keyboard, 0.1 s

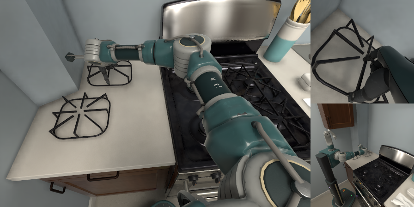R -227 490 560, 0 100 4, -9 -4 100, 57, tips 15 -1 125, 16 98 126, 6 45 63, -10 42 56, -22 42 51. Base. Head -31 52. Camera 555, 0 79 61, 100 0 0

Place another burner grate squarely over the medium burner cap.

> d9 r8 s1 e1 x15
